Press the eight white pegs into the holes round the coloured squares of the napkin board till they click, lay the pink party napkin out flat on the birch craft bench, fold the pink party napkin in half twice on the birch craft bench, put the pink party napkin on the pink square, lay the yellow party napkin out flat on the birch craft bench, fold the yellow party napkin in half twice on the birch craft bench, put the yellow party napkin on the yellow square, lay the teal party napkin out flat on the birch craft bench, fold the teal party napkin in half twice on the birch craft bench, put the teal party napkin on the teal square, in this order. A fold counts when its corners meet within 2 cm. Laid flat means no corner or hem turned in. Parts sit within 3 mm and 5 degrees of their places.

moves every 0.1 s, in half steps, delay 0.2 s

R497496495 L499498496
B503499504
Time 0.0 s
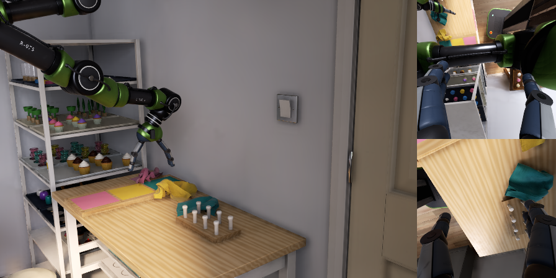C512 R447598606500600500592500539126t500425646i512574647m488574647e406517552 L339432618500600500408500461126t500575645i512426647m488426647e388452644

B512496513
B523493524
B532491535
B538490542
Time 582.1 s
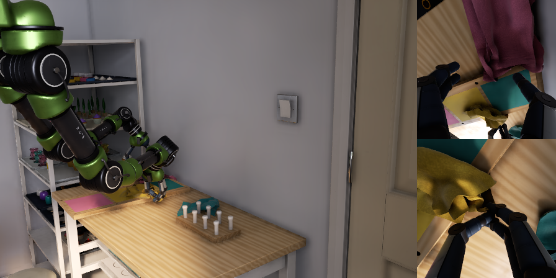C512 R445644645508597523598497480000t500506640i512508649m488493642e416591553 L418627714500600499600500510095t500557646i512445647m488445647e354589641

hold
hold
hold
hold
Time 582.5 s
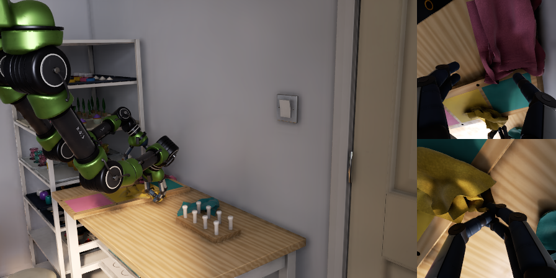C512 R445644645508597523598497480000t500506640i512508649m488493642e416591553 L417627715500600500599500511095t500557646i512445647m488445647e354589641

hold
L500496498
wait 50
L502510502500494500500t500498500i500501500m500501500
L505524507500486500500t500496500i500503500m500502500
L506542513500478500500t500487501i500510501m500509501
L505554515500474500500t500495500i500504500m500504500
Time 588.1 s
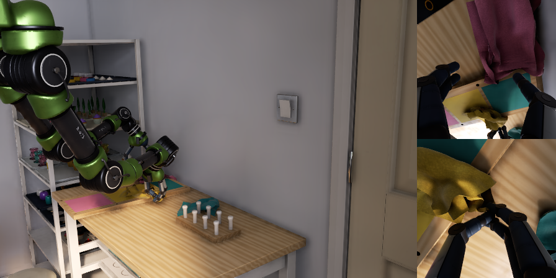C512 R445644645508597523598497480000t500506640i512508649m488493642e416591553 L418627715500600500599500512094t500557646i512445647m488445647e354589642

L505562515500478498500t500502500i500499500m500500499
L504562513500484498500m500497499
L500554508
L499542504502496500500
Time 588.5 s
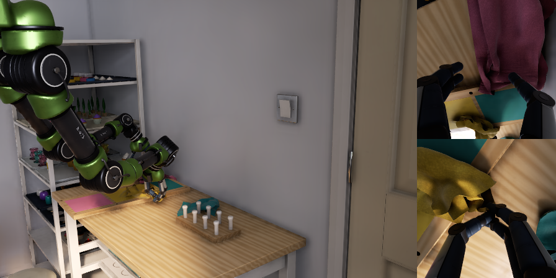C512 R445644645508597523598497480000t500506640i512508649m488493642e416591553 L419636718500600499597500525082t500550646i512450647m488450647e354589641

L500526500
hold
hold
L498498498
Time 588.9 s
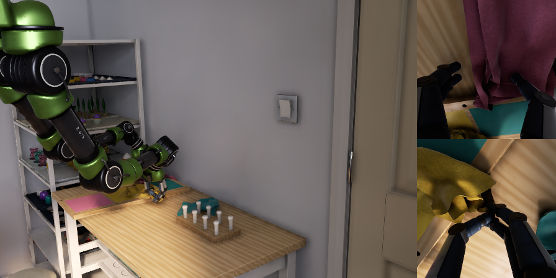C512 R445644645508597523598497480000t500506640i512508649m488493642e416591553 L419644719500600500596500529089t500554646i512447647m488447646e354589642

hold
R498498498
hold
hold
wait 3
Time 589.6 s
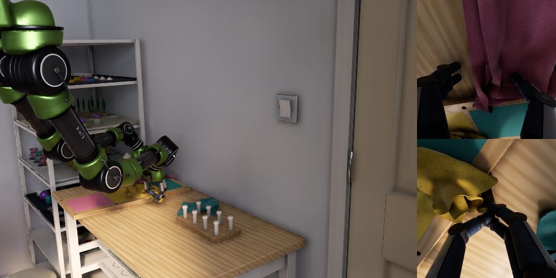C512 R445644645508597523598497480000t500506640i512508649m488493642e416591553 L419645719500600500596500529089t500554646i512447647m488447646e354589642

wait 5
L501500496
L501504496
L501506496
L499506496
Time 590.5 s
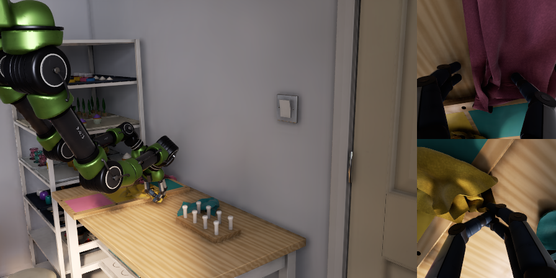C512 R445644645508597523598497480000t500506640i512508649m488493642e416591553 L419645719500600500596500529089t500554646i512447647m488447646e354589642

L499506496
L499506496
L500504498
L500506498
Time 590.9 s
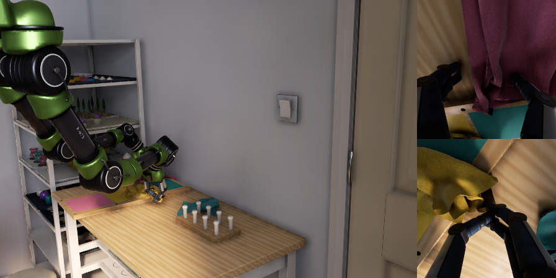C512 R445644645508597523598497480000t500506640i512508649m488493642e416591553 L419646719500600500596500529090t500554646i512447647m488447646e354589641

L498498498
hold
hold
hold
hold
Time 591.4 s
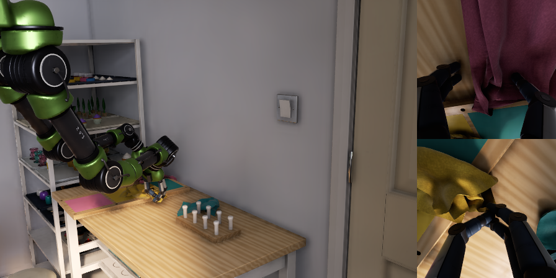C512 R445644645508597523598497480000t500506640i512508649m488493642e416591553 L419646719500600500596500529090t500554646i512447647m488447646e354589641

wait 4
Lt500497500i500503500m500504500
Lt500496500i500505500m500506500
Lt500496500
Lt500496500i500505500m500506500
Lt500495500i500505500m500506500
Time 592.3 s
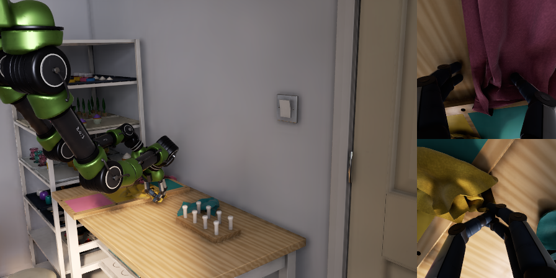C512 R445644645508597523598497480000t500506640i512508649m488493642e416591553 L419646719500600500596500529084t500552646i512449647m488451646e354589641

Li500505500m500506500
Lt500495500i500505500m500506500
Lt500495500i500505500m500505500
Lt500495500i500505500m500505500
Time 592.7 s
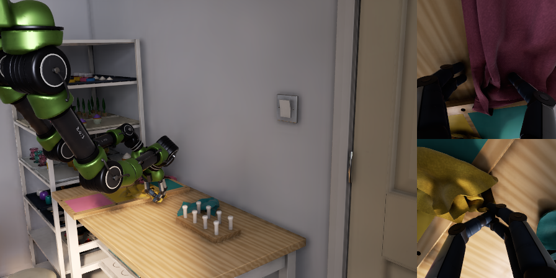C512 R445644645508597523598497480000t500506640i512508649m488493642e416591553 L419646719500600500596500529075t500548646i512454646m488458646e354589641

Lt500495500i500505500m500505500
Lt500495500i500505500m500505500
Lt500495500i500505500m500505500
Lt500495500i500505500m500505500
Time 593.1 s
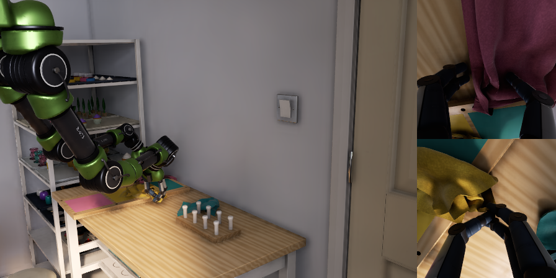C512 R445644645508597523598497480000t500506640i512508649m488493642e416591553 L419646719500600500596500529065t500543646i512459646m488463646e354589641

Lt500495500i500505500m500505500
Lt500495500i500505500m500505500
Lt500495500i500505500m500505500
L498500498t500495500i500505500m500505500
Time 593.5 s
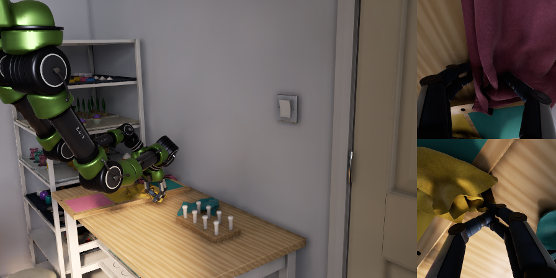C512 R445644645508597523598497480000t500506640i512508649m488493642e416591553 L419646719500600500596500529055t500539646i512464646m488469646e354589641

L498502498t500495500i500505500m500504500
Lt500495500i500505500m500504500
Lt500495500i500505500m500504500
Lt500495500i500505500m500504500
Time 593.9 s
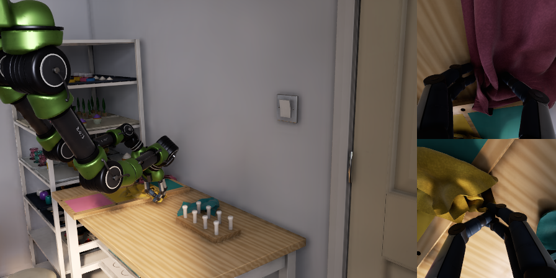C512 R445644645508597523598497480000t500506640i512508649m488493642e416591553 L419646719500600500596500529046t500535646i512469646m488474646e354589641

Lt500495500i500505500m500504500
Lt500495500i500505500m500504500
Lt500495500i500505500m500504500
Lt500495500i500505500m500504500
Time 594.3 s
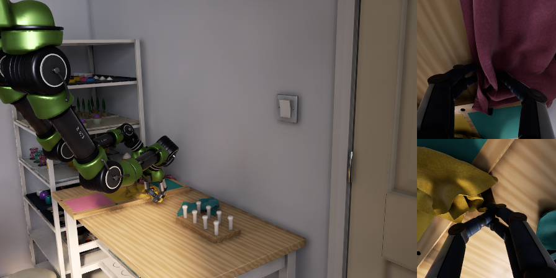C512 R445644645508597523598497480000t500506640i512508649m488493642e416591553 L419646719501600500596499529038t500531646i512474646m488478646e354589641

Lt500495500i500505500m500504500
Lt500494500i500505500m500504500
Li500505500m500504500
Lt500494500i500505500m500504500
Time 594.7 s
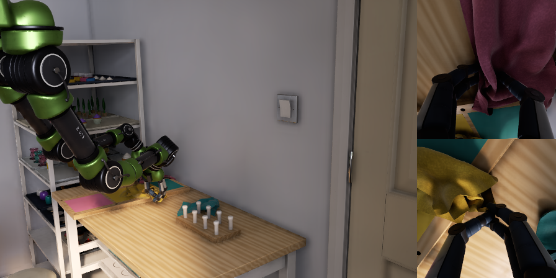C512 R445644645508597523598497480000t500506640i512508649m488493642e416591553 L419646719501600500596499529029t500527646i512480646m488483646e354589641

Lt500494500i500505500m500504500
Lt500494500i500505500m500504500
Lt500494500i500505500m500504500
Lt500494499i500505500m500504500
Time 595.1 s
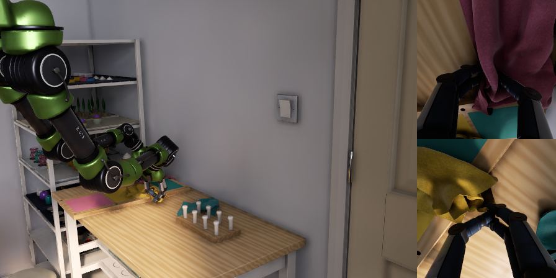C512 R445644645508597523598497480000t500506640i512508649m488493642e416591553 L419646719501600500596499529019t500523646i512486647m488487646e354589641

Lt500499499i500505500m500504500
Li500505500m500505500
Lt500501500i500505500m500505500
Li500505500m500505500
